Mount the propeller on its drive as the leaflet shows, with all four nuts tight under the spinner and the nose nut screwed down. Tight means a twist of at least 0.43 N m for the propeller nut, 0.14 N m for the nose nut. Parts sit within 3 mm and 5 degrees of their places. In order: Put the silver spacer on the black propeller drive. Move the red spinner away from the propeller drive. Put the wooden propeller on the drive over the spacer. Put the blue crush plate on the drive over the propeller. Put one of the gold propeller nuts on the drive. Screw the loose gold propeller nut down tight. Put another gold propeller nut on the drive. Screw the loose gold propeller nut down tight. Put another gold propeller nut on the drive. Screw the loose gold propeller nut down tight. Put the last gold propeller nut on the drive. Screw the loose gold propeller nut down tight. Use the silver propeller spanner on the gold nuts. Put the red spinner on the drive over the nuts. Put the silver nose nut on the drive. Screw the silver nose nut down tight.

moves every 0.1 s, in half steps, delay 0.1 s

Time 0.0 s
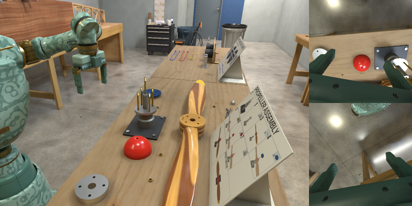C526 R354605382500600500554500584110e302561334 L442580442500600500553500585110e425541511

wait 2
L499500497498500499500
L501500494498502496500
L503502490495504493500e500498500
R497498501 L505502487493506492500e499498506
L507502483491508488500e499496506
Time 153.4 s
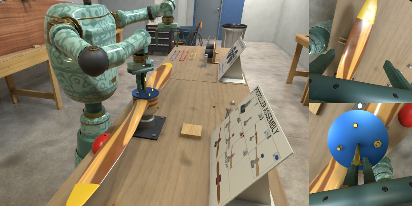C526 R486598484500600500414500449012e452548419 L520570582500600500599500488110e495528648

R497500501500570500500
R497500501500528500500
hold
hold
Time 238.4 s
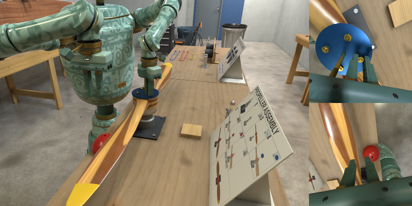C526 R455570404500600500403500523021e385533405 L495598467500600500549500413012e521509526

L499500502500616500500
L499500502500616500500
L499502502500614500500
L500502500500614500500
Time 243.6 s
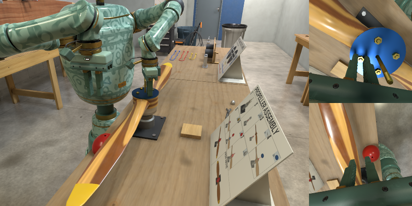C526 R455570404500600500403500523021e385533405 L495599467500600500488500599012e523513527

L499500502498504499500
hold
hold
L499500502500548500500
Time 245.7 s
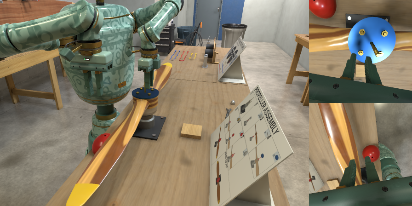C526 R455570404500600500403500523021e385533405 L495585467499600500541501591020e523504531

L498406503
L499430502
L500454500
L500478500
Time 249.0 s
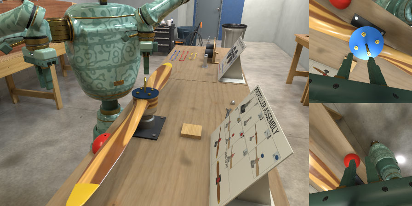C526 R412570418500600500417500555021e346533443 L495575471499600499489501599033e535498528

L598544534503392499500e548514545
L598546534501392498500e544514548
L599546535501392498500e544520548
L602548535500390500500e545526551
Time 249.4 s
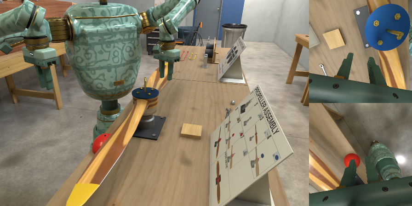C526 R412570418500600500417500555021e346533443 L518586479500600500417500555033e548503541

L603546533500390500500e548542550
L600544531501392498500e547550552
L599542533501392498500e544558552
L598544534501390498500
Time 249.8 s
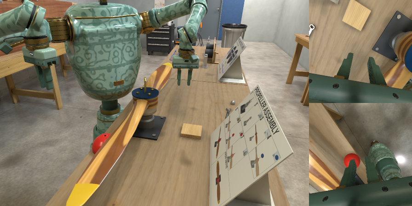C526 R412570418500600500417500555021e346533443 L539596486499600500402499480033e558513552

L597546536501390498500e532554550
L597542536501392498500e526552547
L598540537501392498500e520544541
L601540536501392498500e513536530
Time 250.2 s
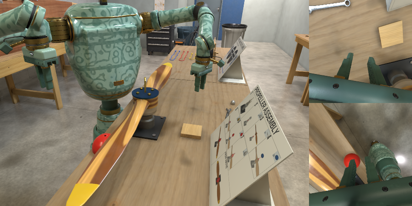C526 R412570418500600500417500555021e346533443 L557604492499600500437500422033e562522559

L600540534501392498500
L600540534499392497500
L600540534499392497500
L594544533501392498500
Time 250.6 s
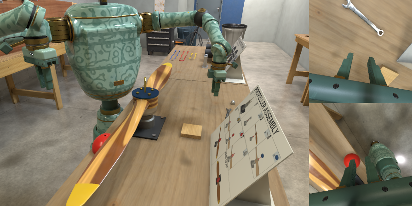C526 R412570418500600500417500555021e346533443 L578613500499600501511501401033e565529565

L587548529501392498500
L570550523499404497500
L550548517499418497500
L529540510498440499500
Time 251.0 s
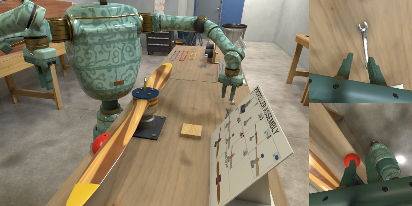C526 R412570418500600500417500555021e346533443 L596623506499600501576501435033e565538564

L511528504498462499500
L502514501500482500500
hold
hold
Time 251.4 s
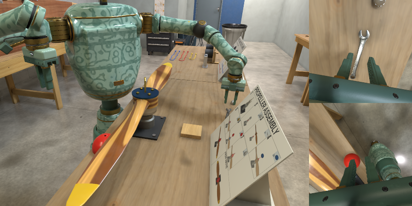C526 R412570418500600500417500555021e346533443 L600629507499600501593501463033e564543562

hold
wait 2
L499498497
hold
hold
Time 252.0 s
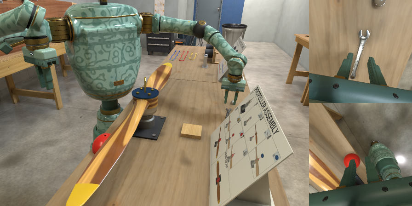C526 R412570418500600500417500555021e346533443 L600629507499600501593501462033e564543562

hold
L497510501498500499494
L497524501
L496540500
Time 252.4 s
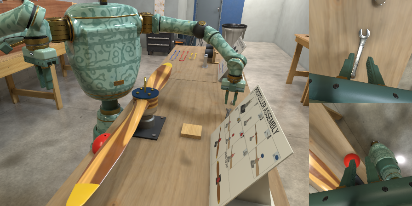C526 R412570418500600500417500555021e346533443 L600630507500600500593500462027e564543562

L495552497500502500500
L497552498
L498544499
L499530502
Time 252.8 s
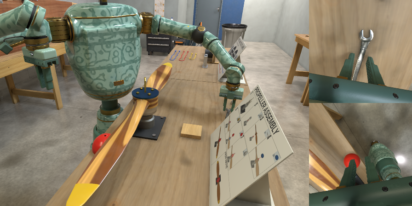C526 R412570418500600500417500555021e346533443 L599642507499600500592501461027e562551558

L500518500
L500508500
hold
hold
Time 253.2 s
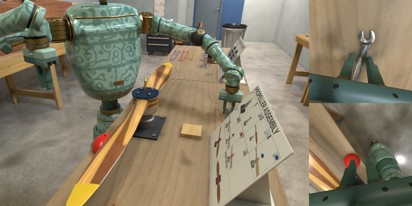C526 R412570418500600500417500555021e346533443 L599644506500600500592500461027e561553557

L500500500500500500479
hold
hold
L499500502
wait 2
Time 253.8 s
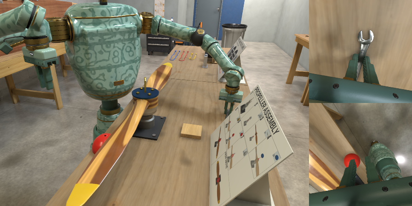C526 R412570418500600500417500555021e346533443 L599644506500600500592500461013e561553557

L499492502
L500480500500502500500
L500456500500506500500
L497434501500512500500e512448519
L485414498500520500500
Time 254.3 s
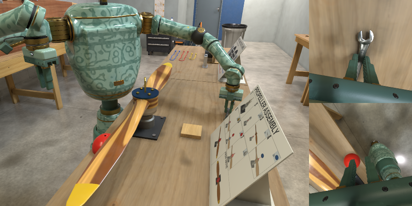C526 R412570418500600500417500555021e346533443 L599640506500600500591500460013e563550558

L466406495500528500500
L441408490502536501500
L419416484502542501500
L396428480502544501500
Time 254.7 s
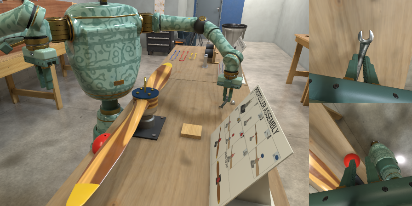C526 R412570418500600500417500555021e346533443 L593622505501600500582499443013e565536565

L381442479499544502500
L377448479499544502500
L377448479501544503500
L377446479502544501500
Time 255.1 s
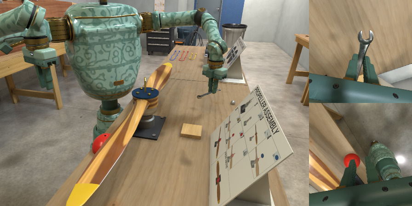C526 R412570418500600500417500555021e346533443 L570609501501600499561499420013e565527569

L376446476500544500500e487462465
L373446477500544500500e483460456
L373448477501544503500e478458449
L370446477501544503500e475464442
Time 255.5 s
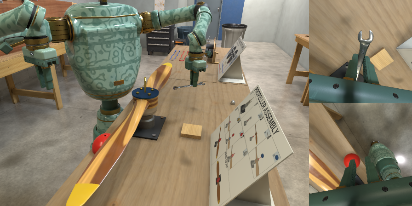C526 R412570418500600500417500555021e346533443 L545598497501600499533499406013e563519563

L372444478500544500500e469464437
L373444477500544500500e464462434
L374444475500544500500e455460429
L375446473501544503500e447464427
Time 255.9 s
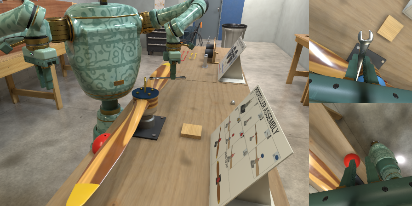C526 R412570418500600500417500555021e346533443 L519587492502600499503499400013e556511550

L374448475501544503500
L372448478499544502500
L373448481500544500500
L383462484500544500500
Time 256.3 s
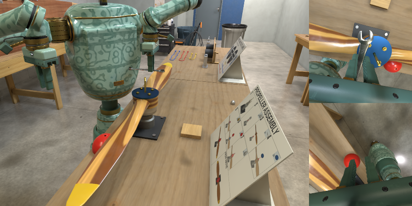C526 R412570418500600500417500555021e346533443 L493576487501600499472500404013e544504535

L399486484499544502500
L425526487499544502500
L450560490499544502500
L475586495499538502500
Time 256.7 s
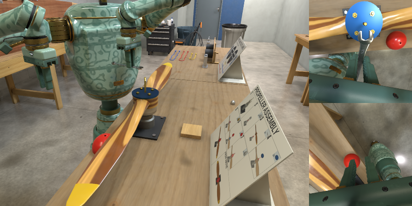C526 R411570418500600500417500555021e346533443 L472576484502600499440500420013e530504521

L489596499499532502500
L495584502500522500500
L499564502500514500500
L500540500
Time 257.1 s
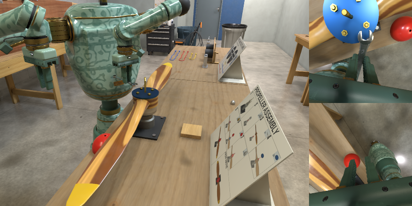C526 R412570418500600500417500555021e346533443 L469592483501600499426500433013e528512516

L500522500
L500508500
hold
hold
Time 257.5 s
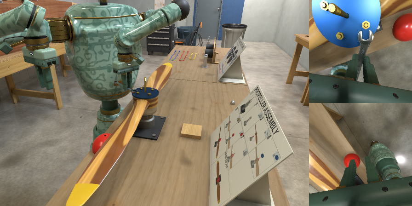C526 R412570418500600500417500555021e346533443 L469598483501600499424500435013e528515515

hold
L502502497
L506504494498500499500
L511504493
L514500492
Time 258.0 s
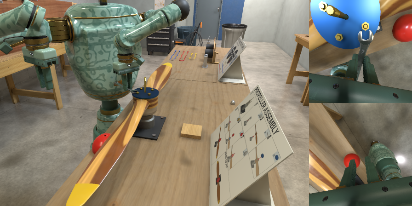C526 R412570418500600500417500555021e346533443 L470599482501600498424500435013e528515515

L514498492
L511498493
L507498495
L505500498500502500500
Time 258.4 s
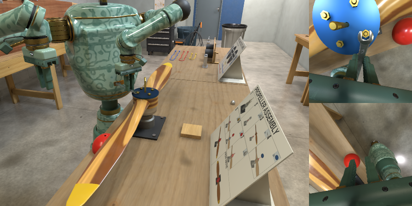C526 R412570418500600500417500555021e346533443 L473599481502600498424500435013e530516515

L508500502500514500500
L510500506500528500500
L514500508500536500500
L516498509501538498500
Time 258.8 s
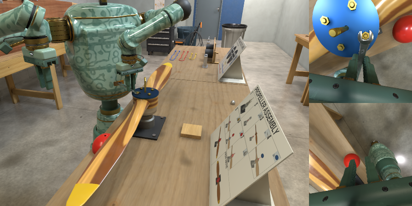C526 R411570418500600500417500555021e346533443 L474599481501600498419500442013e531515516

L518498508499540497500
L518498508498538499500
L513498505498526499500
hold
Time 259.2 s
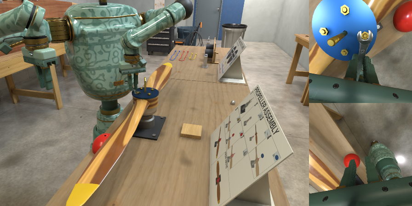C526 R411570418500600500417500555021e346533443 L477599483500600498406499466013e534514519

L501500498501494498500
L495500497501484498500
L494500499499486497500
L495500502
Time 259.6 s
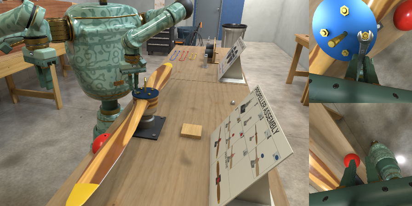C526 R412570418500600500417500555021e346533443 L476599483501600498408500461013e532514518

L493500508500498500500
L488500514
L487498515
L489496515
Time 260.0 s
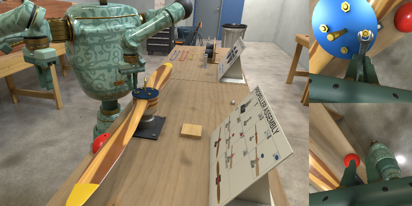C526 R412570418500600500417500555021e346533443 L475599484502600498409501459013e532514518

L494496510
hold
hold
hold
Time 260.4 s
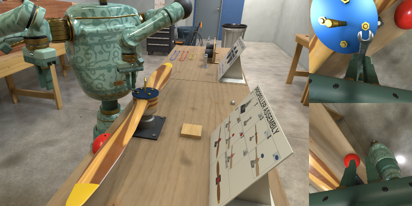C526 R412570418500600500417500555021e346533443 L474599486501600498409500459013e532514517

L499492502
L502484505499504502500
L507480520499516502500
L516480537500532500500
L534486554500550500500
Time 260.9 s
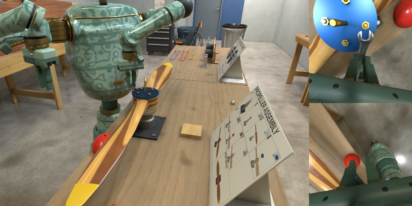C526 R412570418500600500417500555021e346533443 L475596488500600497406500466013e534511521

L547496563500560500500e540474550
L546508556500552500500e538482547
L537516537501536498500e529498530
L520516518501520498500e514506512
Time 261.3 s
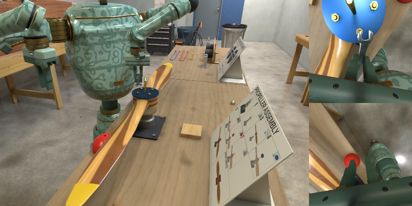C526 R412570418500600500417500555021e346533443 L482595498500600497400500500013e541508528

L508514507
L501508503
hold
hold
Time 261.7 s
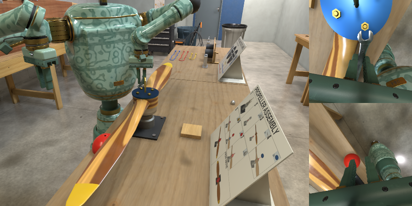C526 R412570418500600500417500555021e346533443 L485598501500600497400500509013e543509530

hold
L501500498502500501500
L502502497
L502502492503500499500
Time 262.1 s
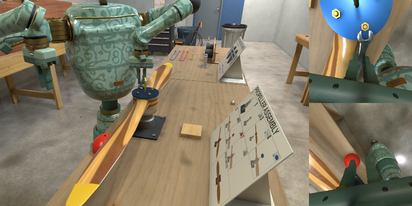C526 R412570418500600500417500555021e346533443 L485598500500600498400500509013e543509530

L501500489
L502500485
L501500487
L500498491
